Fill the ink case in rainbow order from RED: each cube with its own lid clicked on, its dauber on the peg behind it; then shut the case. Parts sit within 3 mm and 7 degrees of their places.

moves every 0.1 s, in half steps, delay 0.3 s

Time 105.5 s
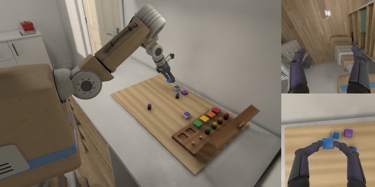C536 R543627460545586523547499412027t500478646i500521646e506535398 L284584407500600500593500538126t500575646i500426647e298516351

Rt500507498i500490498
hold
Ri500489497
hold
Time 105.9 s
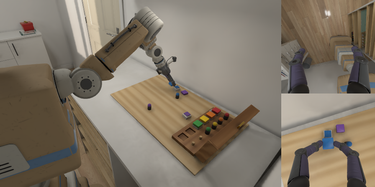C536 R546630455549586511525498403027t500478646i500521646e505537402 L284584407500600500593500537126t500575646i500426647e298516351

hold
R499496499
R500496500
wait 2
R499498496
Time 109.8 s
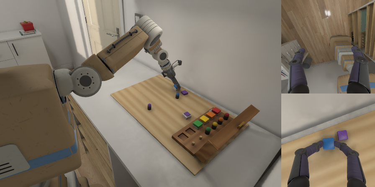C536 R554636457549587509521498402025t500481644i500522646e505544407 L284584408500600499593500538126t500575646i500426647e298516351

R499458435501564501500t500515495i500479492
R499468424501568501500t500518493i500475490
R497480418501570501500t500520492i500472488e492500509
R498490417503570503500t500523490i500468485e492496506
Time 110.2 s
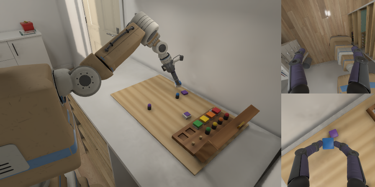C536 R554626451549587495491499400026t500478645i500521646e502541408 L284584407500600500593500538126t500575646i500426647e298516351

R498496417503572500500t500525489i500465483e496502504
R498498417503570500500t500526488i500463481e504506501
R499498415503570500500t500523490i500467484e508504494
R501496414503570500500t500520492i500472488e513502487
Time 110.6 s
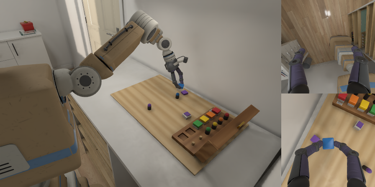C536 R553622435539588474443501418026t500479645i500521646e501540408 L284584407500600500593500537126t500575646i500426647e298516351

R499494412503570500500t500518493i500473489e517500483
R499494412503570500500t500512496i500482494e520500477
R499496412501570499500e522502472
R498498417501568499500t500514495i500480493e524504467
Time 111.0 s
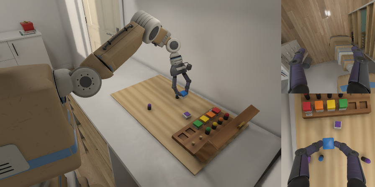C536 R553622417521589460410502457026t500479645i500522646e504539405 L284584407500600500593500537126t500575646i500426647e298516351

R498498414503570497500t500513496i500482494e529504459
R498498417501568496500e528502455
R498498414500570497500e528506452
R499502415500568497500t500513495e528508449
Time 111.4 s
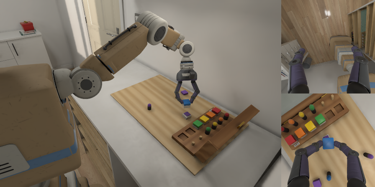C536 R553622399499590457400503509027t500479646i500522647e509539397 L284584407500600500593500538126t500575646i500426647e298516351

R501506419500566497500e526510447
R502510432500560497500t500514495i500480493
R501516448500554497500t500513495i500482494
R500518469499542496500
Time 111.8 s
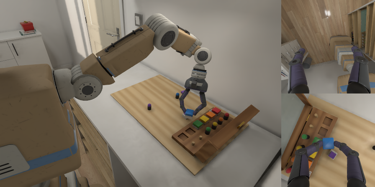C536 R552623381480591464418505557027t500479646i500522647e516539385 L284584407500600500593500538126t500575646i500426647e298516351

R500514483497530497500
R499506493499516499500
hold
hold
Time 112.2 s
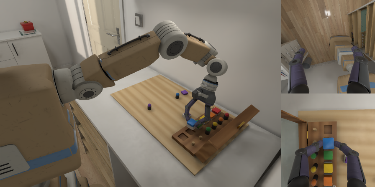C536 R552626371469592474447506585027t500479646i500522647e520543375 L284584407500600500593500538126t500575646i500426647e298516351

R500508497500494500500
R500520497500492500500
R499522499
R496518499
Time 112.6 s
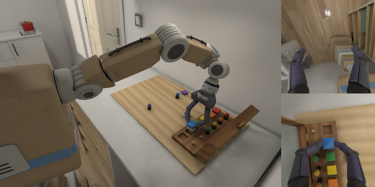C536 R552628370468592476454507588027t500479645i500522647e521544375 L284584407500600500593500538126t500575646i500426647e298516351

R493510499
R489502497499500501500
R493502499500500508500t500514495i500480493
R503506497503500517500t500512496i500482494
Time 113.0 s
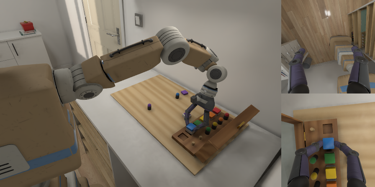C536 R552632370468591475451507587027t500479645i500522647e522547374 L284584407500600500593500538126t500575646i500426647e298516351

R508510497504500518500t500514495i500480493
R508510497503500517500t500512496i500483495
R503504497503500511500t500504499i500494499
Rt500499500i500501500
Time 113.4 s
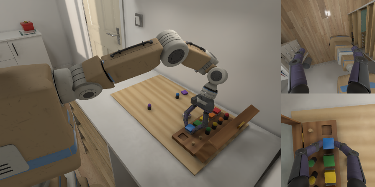C536 R552634370462589475451503587027t500479645i500522647e523551378 L284584407500600500593500538126t500575646i500426647e298516351

Rt500497500i500503500
Rt500495500i500505500
hold
hold
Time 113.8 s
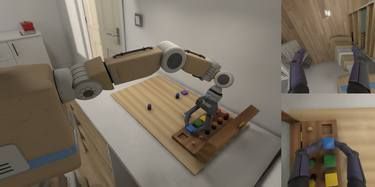C536 R553635370455586477451498587028t500478646i500523647e523559382 L284584407500600500593500538126t500575646i500426647e298516351

R499496496i500501499
R499494496t500499500i500500499
R500482497500498500500
R497468500501494499500
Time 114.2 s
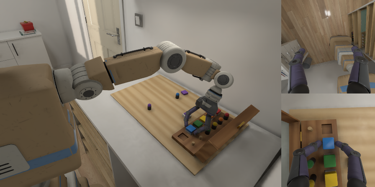C536 R553635370455586477451498587038t500474646i500528647e523559382 L284584407500600500593500538126t500575646i500426647e298516351

R496460510503484494500
R496462524506472491500t500504500i500495500
R496472550508460489500t500505499i500491498
R494482572511452489500t500503500i500496500
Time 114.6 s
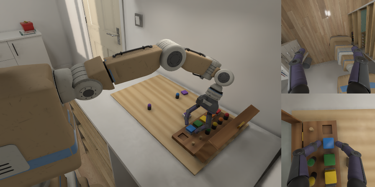C536 R553633370455586476449498586038t500473646i500528647e522556383 L284584407500600500593500538126t500575646i500426647e298516351

R494488589515444487500t500508498i500488497
R495492596518440487500t500499501i500501501
R494494600520438489500t500499501
R494496600520438491500
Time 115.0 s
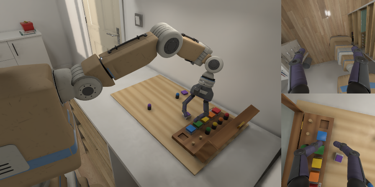C536 R552627381470591471427498568028t500477645i500521646e518544385 L284584407500600500593500538126t500575646i500426647e298516351

R494496600523438494500
R495498599524438496500
R495500599524438498500
R498500596524440501500
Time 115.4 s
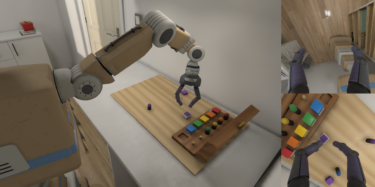C536 R552626403491596474404499528028t500477646i500521646e513537389 L284584407500600500593500538126t500575646i500426647e298516351

R498502582521446504500
R498506568518452504500
R499512544516462504500
R500514520511472503500
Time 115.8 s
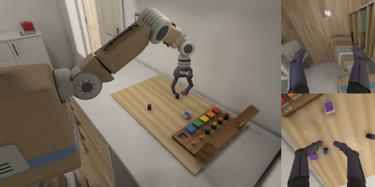C536 R551627425501599488402499482029t500477646i500522646e510536394 L284584407500600500593500538126t500575646i500426647e298516351

R500508503507486501500
hold
hold
hold
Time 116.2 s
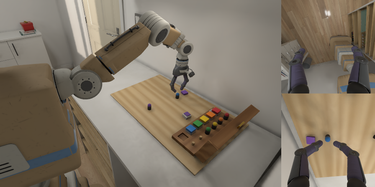C536 R551629436500600499411500454029t500477646i500522646e510539396 L284584407500600500593500537126t500575646i500426647e298516351

hold
hold
R500496494
hold
hold
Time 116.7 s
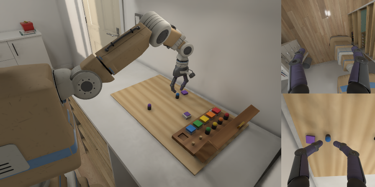C536 R551630437500600500412500452029t500477646i500522646e511539396 L284584407500600500593500538126t500575646i500426647e298516351

hold
R499512496
R499528496
R499530499
R497526497t500505500i500495500
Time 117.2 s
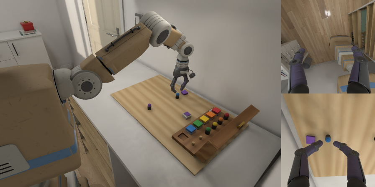C536 R551630436500600500412500453029t500477646i500522646e511539395 L284584407500600500593500538126t500575646i500426647e298516351

R499518496
R499512496t500505500i500495500
Rt500505500i500495500
Rt500505500i500495500
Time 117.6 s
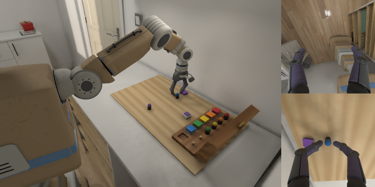C536 R551636436500600500412500453027t500478646i500522647e512543396 L284584407500600500593500538126t500575646i500426647e298516351

Rt500501500i500498500
Rt500506497i500490496
Rt500511495i500482492
R497494497t500515493i500478489
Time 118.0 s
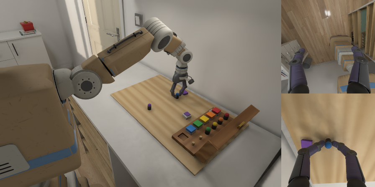C536 R551638436500600500412500453017t500484647i500517647e513544396 L284584407500600500593500538126t500575646i500426647e298516351

R499480496500498500500i500479490
R500462489500494500500t500515494i500479491
R501452467501486501500t500514494
R505450443503480503500
